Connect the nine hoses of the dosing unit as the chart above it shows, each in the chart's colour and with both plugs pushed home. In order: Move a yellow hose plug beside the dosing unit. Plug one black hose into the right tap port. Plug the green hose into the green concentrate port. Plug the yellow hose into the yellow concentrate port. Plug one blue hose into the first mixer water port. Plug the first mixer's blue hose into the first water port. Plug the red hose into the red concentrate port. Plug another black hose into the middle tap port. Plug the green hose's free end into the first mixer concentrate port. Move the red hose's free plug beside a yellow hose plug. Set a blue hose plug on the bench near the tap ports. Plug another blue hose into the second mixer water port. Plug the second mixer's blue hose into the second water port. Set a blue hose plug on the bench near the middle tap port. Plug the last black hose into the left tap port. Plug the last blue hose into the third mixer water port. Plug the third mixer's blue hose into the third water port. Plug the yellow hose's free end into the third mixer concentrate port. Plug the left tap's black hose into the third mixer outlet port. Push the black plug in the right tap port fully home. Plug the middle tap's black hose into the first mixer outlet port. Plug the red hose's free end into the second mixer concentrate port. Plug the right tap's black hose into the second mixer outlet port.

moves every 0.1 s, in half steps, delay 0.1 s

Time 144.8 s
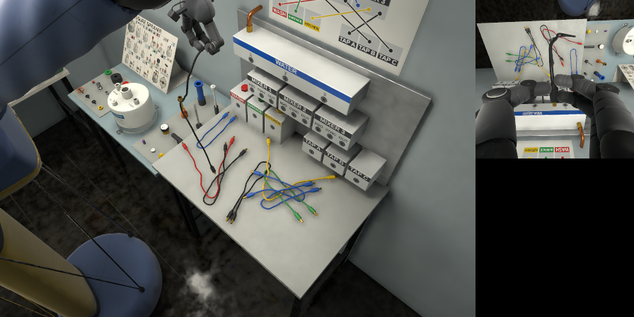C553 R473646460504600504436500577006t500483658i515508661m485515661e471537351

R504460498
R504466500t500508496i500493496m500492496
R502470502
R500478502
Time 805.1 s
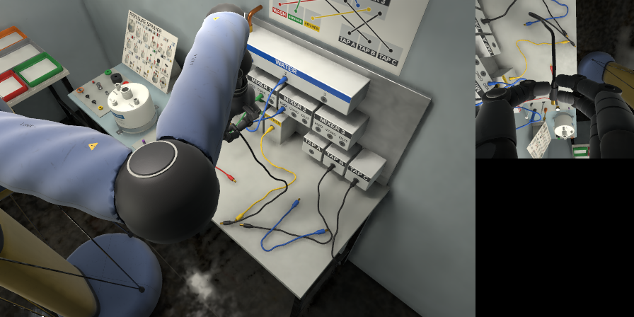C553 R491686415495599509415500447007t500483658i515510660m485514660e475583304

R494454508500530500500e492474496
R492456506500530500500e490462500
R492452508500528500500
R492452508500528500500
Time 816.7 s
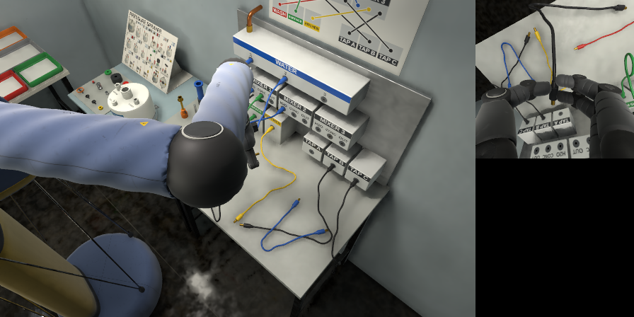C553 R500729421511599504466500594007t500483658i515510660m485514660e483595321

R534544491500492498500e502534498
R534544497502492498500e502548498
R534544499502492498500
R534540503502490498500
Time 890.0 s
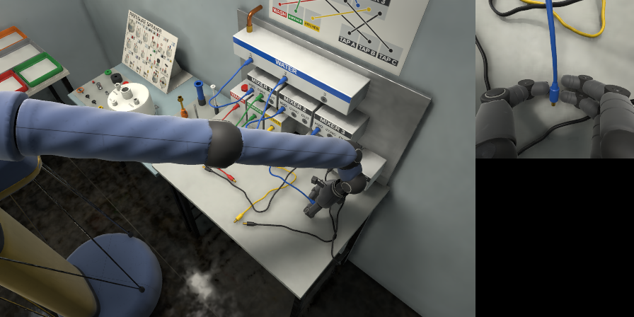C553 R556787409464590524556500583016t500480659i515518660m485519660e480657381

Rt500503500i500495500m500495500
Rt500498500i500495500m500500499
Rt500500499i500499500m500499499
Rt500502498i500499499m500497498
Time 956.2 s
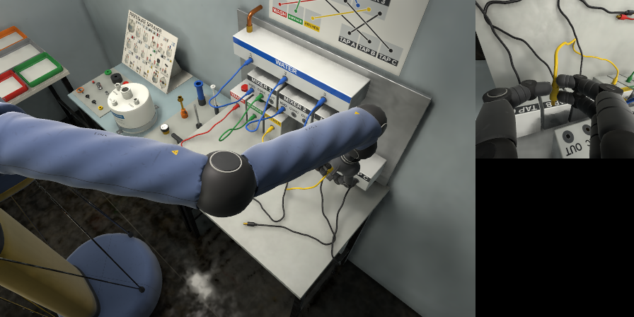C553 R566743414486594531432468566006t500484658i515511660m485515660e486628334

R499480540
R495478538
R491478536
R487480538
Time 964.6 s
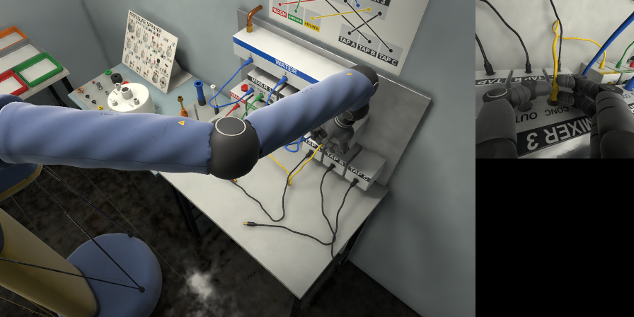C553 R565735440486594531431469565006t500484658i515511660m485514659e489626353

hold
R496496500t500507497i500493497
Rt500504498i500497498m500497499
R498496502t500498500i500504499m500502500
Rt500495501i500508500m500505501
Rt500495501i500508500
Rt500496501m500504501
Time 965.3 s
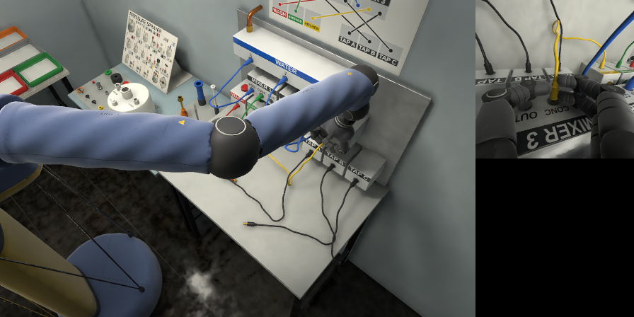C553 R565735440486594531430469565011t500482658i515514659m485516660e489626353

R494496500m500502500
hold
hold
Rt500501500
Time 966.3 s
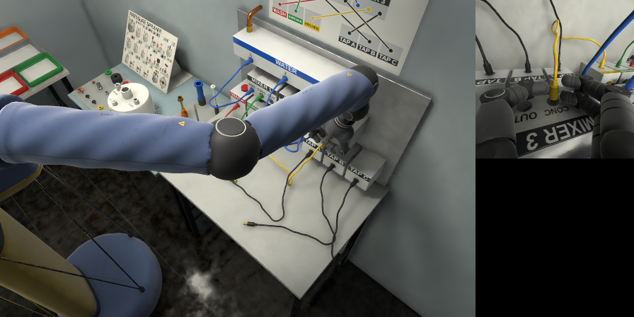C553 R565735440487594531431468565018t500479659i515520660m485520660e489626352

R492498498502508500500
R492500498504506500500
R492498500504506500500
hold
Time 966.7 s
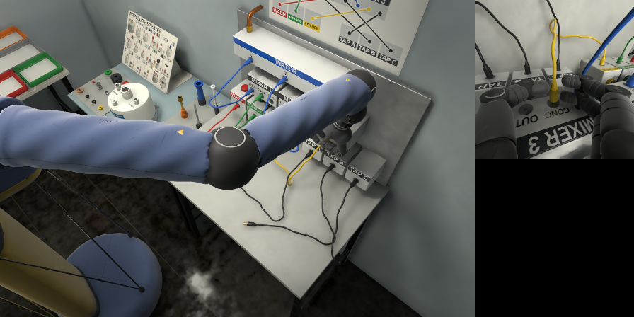C553 R564736440488593534435467568018t500479659i515520660m485520660e488628348

R496496500
hold
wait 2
R496498500t500505500i500495500m500495500
R496500500
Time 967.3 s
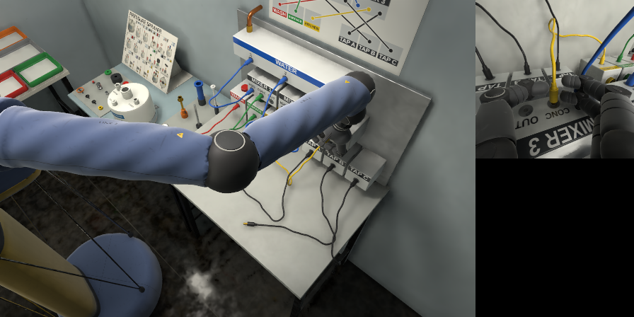C553 R564736440489593535436467569018t500479659i515520660m485520660e488628346

Ri500495500m500495500
R494498502t500498500i500495500m500500499
Ri500495500m500500499
Ri500495500
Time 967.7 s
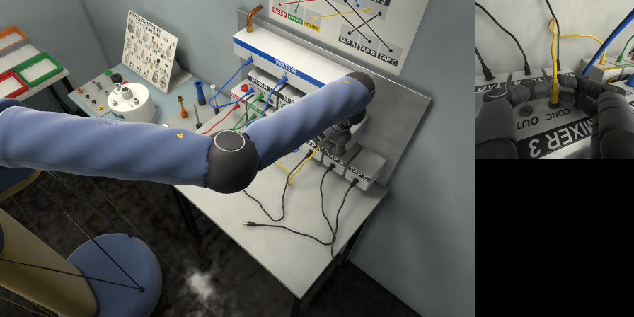C553 R564736440489593535436467569011t500482659i515514660m485517660e488628346

Ri500495500
Ri500495500
Ri500495500
Ri500494499
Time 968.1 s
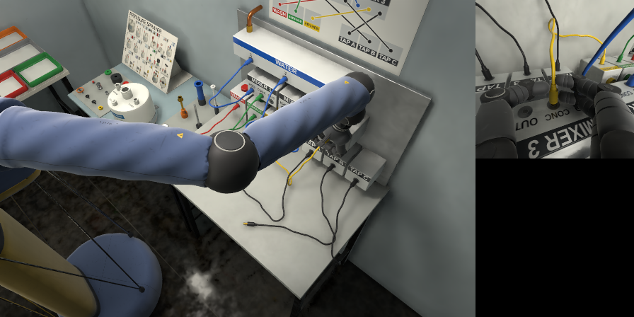C553 R564736440489593535436467569011t500480659i515509661m485517660e488628346

Ri500494499
Rt500506498i500497498m500497499
Rt500510495i500494496m500494497
Rt500514493i500490494m500490496
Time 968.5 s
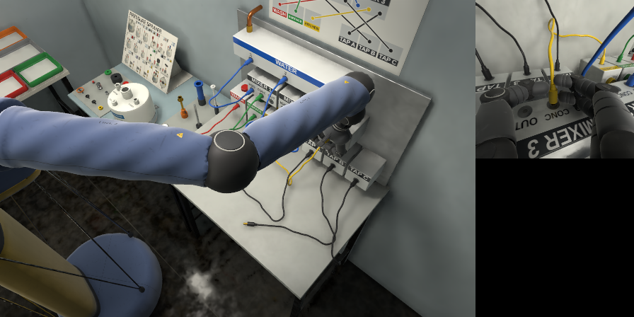C553 R564736440489593534436467569009t500481659i515507661m485516659e488628346

Rt500513493
Ri500490494
Rt500513493i500490494
Rm500491496
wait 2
R498496502
R502496506
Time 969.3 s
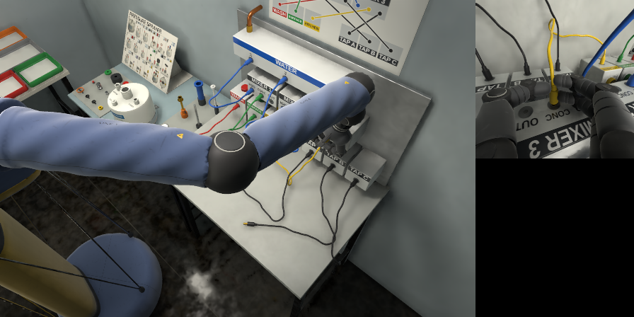C553 R564736440489593535436466569005t500483659i515507660m485515659e488628346

R502496508
R504496510
hold
R504496510
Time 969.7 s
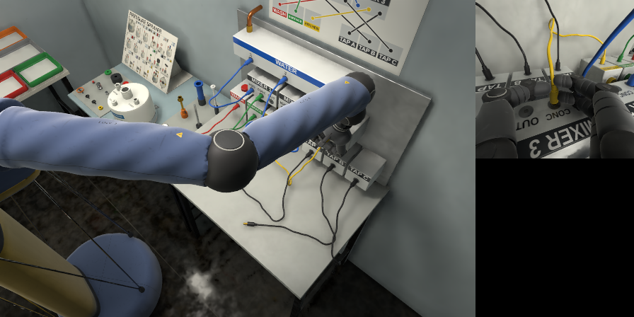C553 R564736440489593535436467569005t500483659i515506660m485515659e488629347

hold
hold
R504496512
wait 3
R504496510
hold
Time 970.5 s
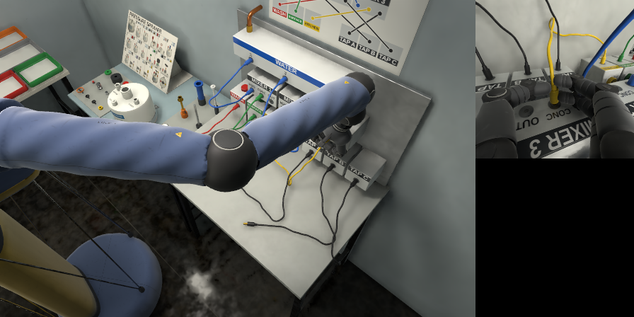C553 R564736440489593535436467569005t500483658i515506660m485515659e488629348

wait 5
R502496512
hold
hold
R502496510
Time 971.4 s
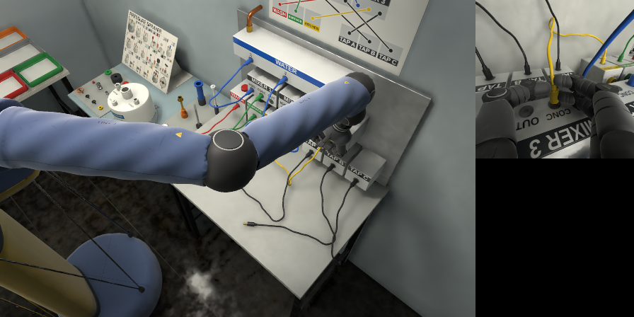C553 R564736440489593535436467569005t500483658i515506660m485515659e488629347

R502494508
R500494508498500502500
R500494508498502502500
R498494508
R498492506498500502500
R500492506498500502500
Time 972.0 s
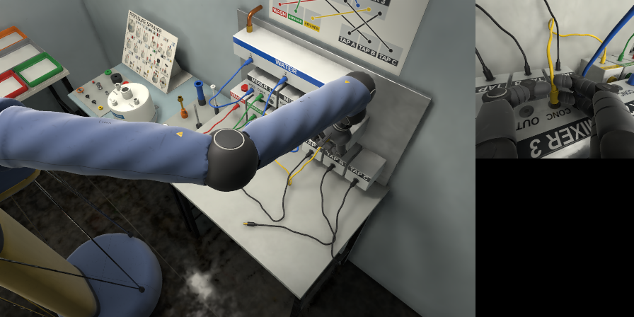C553 R564736440489593534437467570005t500483658i515506660m485515659e488629347

R498492508498502502500
hold
R498494506
hold
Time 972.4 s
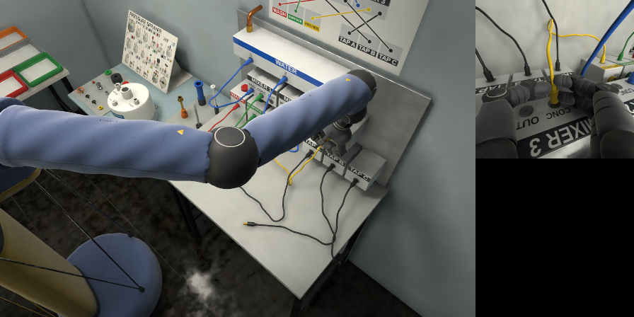C553 R564736440488594533438467571005t500483659i515506660m485515659e488628349

hold
hold
R500494506
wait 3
R500494508
R502494510
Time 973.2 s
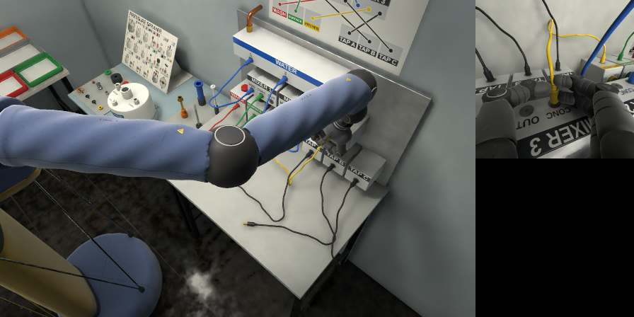C553 R565736440488594533438467571005t500483659i515506659m485515659e488628349

R504494510
hold
R502496510
hold
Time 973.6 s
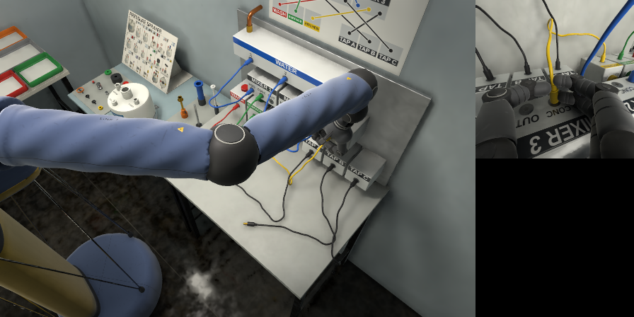C553 R565736441488593533438466571005t500483659i515506659m485515659e488628351

R502494508
R502494508
R502494510
hold
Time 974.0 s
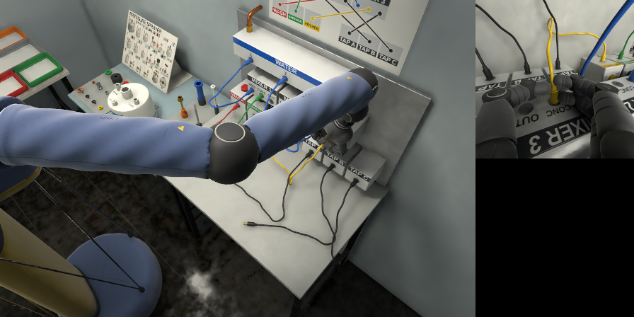C553 R565736441488594533438467571005t500483659i515506659m485515659e488628351

R504494510
hold
R504496512
hold
hold
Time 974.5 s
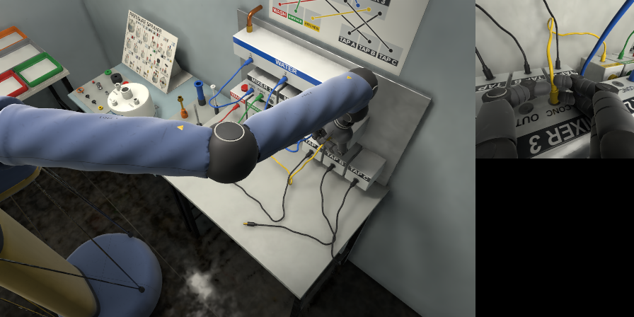C553 R565736441488594533438467571005t500483659i515506659m485515659e488628352

R498496504
R500494508
R500494508
R496494508
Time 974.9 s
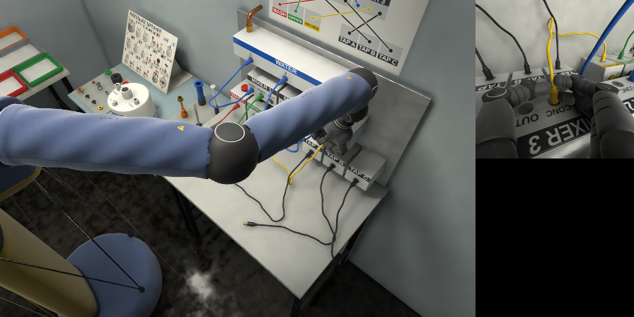C553 R565736441488594533438467571005t500483658i515506659m485515659e488628352

R496494504
R494494502
R492494502
R492496500
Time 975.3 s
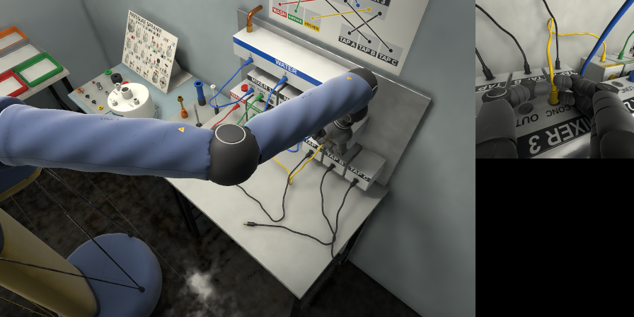C553 R565736441488594533438467571005t500483658i515506659m485515659e488628350

hold
hold
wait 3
R496494500
hold
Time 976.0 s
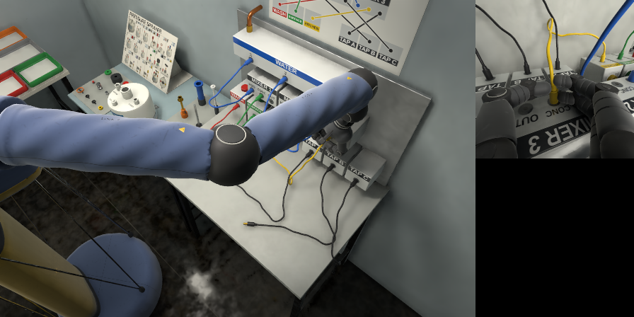C553 R565736441487594533438466571005t500483658i515506659m485515659e488628350

hold
R494496500
Rt500512493i500491495m500491496
Rt500506496i500499498m500496498
Rt500499499i500509500m500502500
Rt500495501i500510500m500505501
Ri500513500m500506500
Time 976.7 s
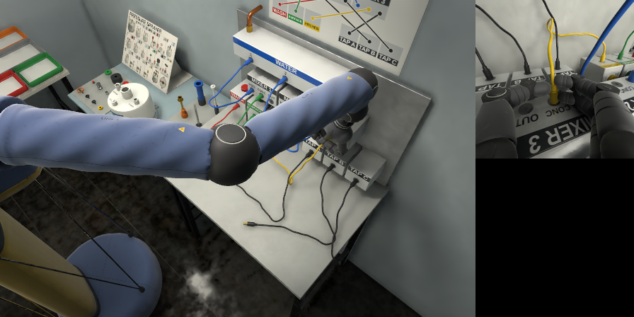C553 R565735441487594533438466571008t500482659i515509660m485516660e488628350

Rt500496501i500509501
Rt500498500i500505501m500502500
Rt500500499i500501500
hold
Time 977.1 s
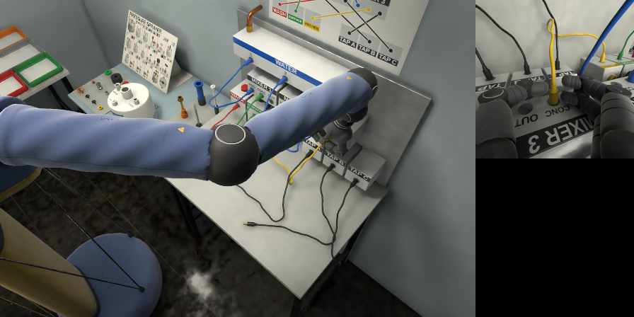C553 R565735441487594533438467571021t500477659i515521660m485521660e488628350

hold
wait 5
R494490496
R490480488
R490470482
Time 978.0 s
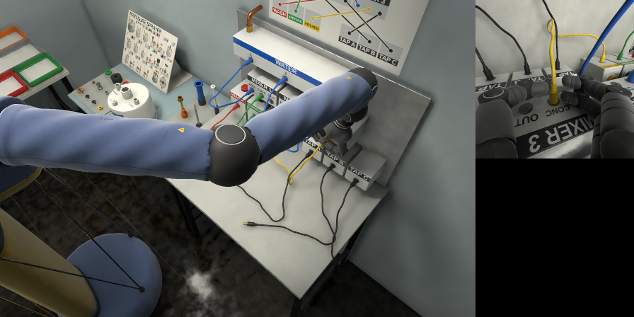C553 R565735440488594533438467571020t500478658i515521660m485521660e488628349

R492466478
R495468474
R497472470
R503478466498500498500
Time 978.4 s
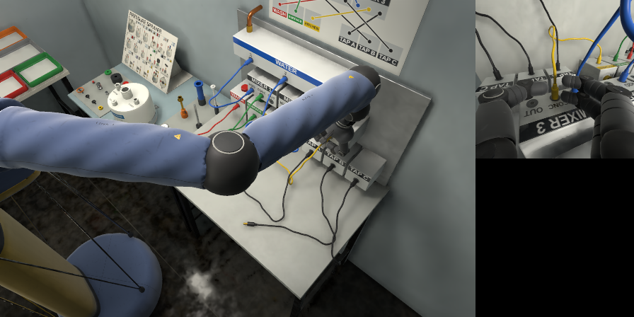C553 R564729435488594533438467571020t500478658i515521660m485521660e488625343

R507484462
R507488462498498498500
R507490460
R509490460498498498500
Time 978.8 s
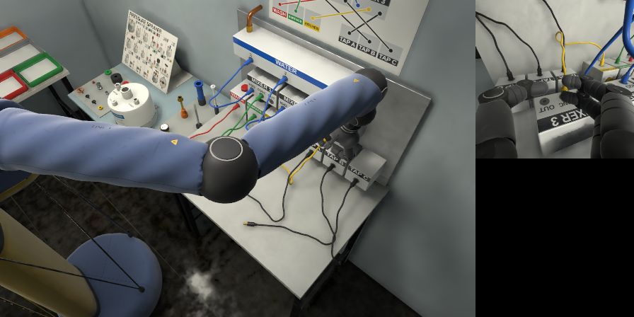C553 R566726427489594532437468571020t500478658i515521660m485521660e487623338

R511490460498498498500
R511488462498498498500
R509488464498498498500
R505490472
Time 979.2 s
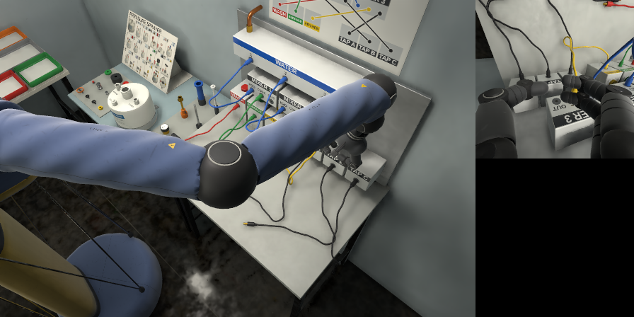C553 R570725419490595531436470571020t500478658i515521660m485521660e487622335

R504492478
R500494488
hold
hold
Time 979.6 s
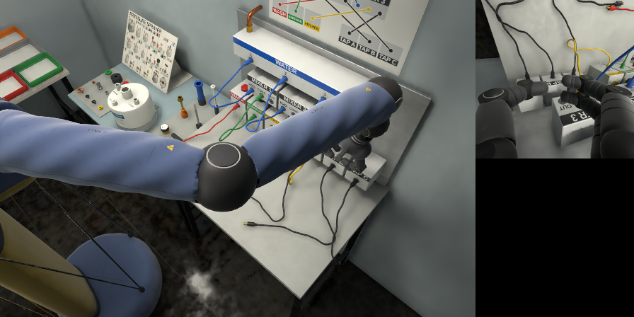C553 R571724415490595531435470570020t500478658i515521660m485521660e487621333

R488498494498496498500t500503500i500497500m500496500
R480500484498494498500t500503499i500498499m500498499
R471500471496490496500t500502500i500497500m500497500
R463502463496486496500t500503499i500498499m500498499
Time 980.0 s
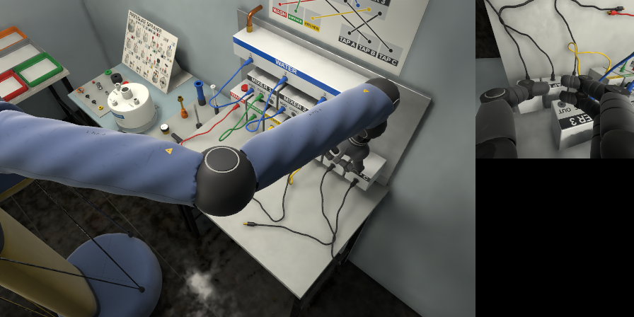C553 R569724412490595529433472569016t500480658i515519660m485519660e486621331

R453506453494482496500t500500501i500499501m500499501
R447508447492480496500t500502499i500498499m500498499e485492456
R443510445492478496500t500499501i500501501m500500501
R443510447494478494500i500500501
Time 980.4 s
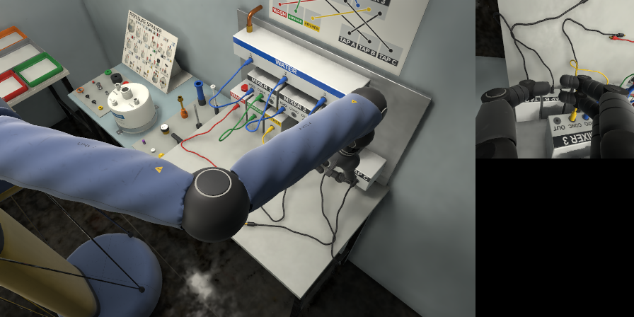C553 R559726402490597523423478560013t500482658i515517659m485517660e483619319

R439514451494474494500i500501501
R435516457494472494500
R431520467494470494500
R430522475494470492500
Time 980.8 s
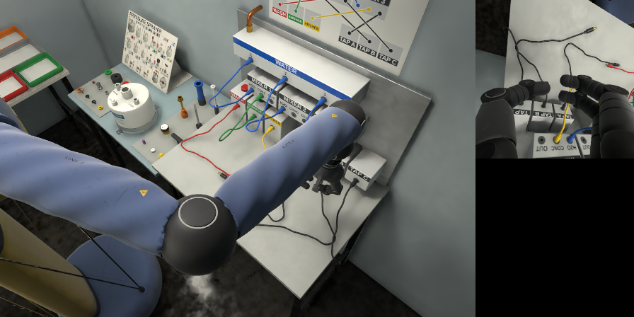C553 R547730392492598517412485545014t500481659i515518660m485518660e478618306

R428524485494468492500
R428526493496466492500
R432526501498466494500
R432526507498468494500e494502488
